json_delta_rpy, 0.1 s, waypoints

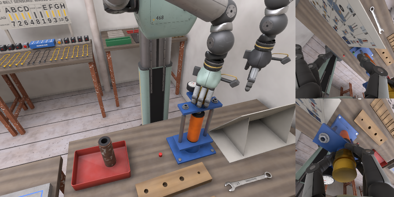R 478 10 308, -4 -6 -100, 72 -70 1, 37, tips 0 -30 145, 23 9 147, 0 25 146, -23 16 146. L 448 243 329, 0 0 -100, 71 -70 -1, 65, tips 0 42 145, 23 -103 129, 0 -40 147, -23 -103 129. Base. Camera 922 -317 734, -76 19 -62, 26 97 -3

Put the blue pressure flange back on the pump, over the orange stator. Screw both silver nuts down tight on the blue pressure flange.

{"right": {"position": {"x": -0.2, "y": -0.6, "z": -5.8}, "rotation": {"roll": 0.2, "pitch": 0.9, "yaw": 0.1}, "grip": 0.19, "thumb": {"thumb_x": 0.0, "thumb_y": 20.9, "thumb_z": -7.0}, "index": {"index_x": 0.0, "index_y": -7.8, "index_z": -2.9}, "middle": {"middle_x": 0.0, "middle_y": -14.1, "middle_z": -4.2}, "ring": {"ring_x": 0.0, "ring_y": -12.3, "ring_z": -5.2}}, "left": {"position": {"x": -0.8, "y": -0.6, "z": 1.0}, "rotation": {"roll": 0.0, "pitch": 0.1, "yaw": 0.4}, "thumb": {"thumb_x": 0.0, "thumb_y": -0.4, "thumb_z": 0.0}, "index": {"index_x": 0.0, "index_y": -0.8, "index_z": 0.3}, "middle": {"middle_x": 0.0, "middle_y": -0.2, "middle_z": 0.6}, "ring": {"ring_x": 0.0, "ring_y": 0.3, "ring_z": -0.6}}, "base": {"forward": 0.0, "left": -0.3, "turn_left": 0.0}}
